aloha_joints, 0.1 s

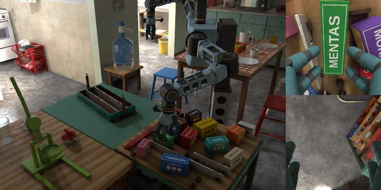R joints -14 128 30 118 -52 82 131, 385 -260 305, 0 0 -100, 0 100 0, 112, tips 19 -66 131, 19 66 131, -19 66 131, -19 -66 131. L joints 92 125 -106 96 -93 76 -157, 186 640 73, 0 0 -100, -63 -77 0, 40, tips 18 28 131, 19 -28 131, -19 -28 131, -19 28 131. Torso joints 732. Base. Camera 122 1623 779, 16 -88 -45, -99 -16 -2
[1.607, 2.175, -1.846, 1.682, -1.620, 1.329, -2.742, 0.36, 0.018, 0.028, 0.131, 0.019, -0.028, 0.131, -0.019, -0.028, 0.131, -0.019, 0.028, 0.131, -0.252, 2.241, 0.527, 2.063, -0.907, 1.433, 2.280, 1.00, 0.019, -0.066, 0.131, 0.019, 0.066, 0.131, -0.019, 0.066, 0.131, -0.019, -0.066, 0.131, 0.732, 0.000, 0.000, 0.000]

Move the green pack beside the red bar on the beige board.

[1.607, 2.173, -1.858, 1.680, -1.621, 1.313, -2.742, 0.36, 0.018, 0.028, 0.131, 0.019, -0.028, 0.131, -0.019, -0.029, 0.131, -0.019, 0.028, 0.131, -0.252, 2.241, 0.527, 2.063, -0.907, 1.433, 2.280, 1.00, 0.019, -0.066, 0.131, 0.019, 0.066, 0.131, -0.019, 0.066, 0.131, -0.019, -0.066, 0.131, 0.732, 0.000, 0.000, 0.000]
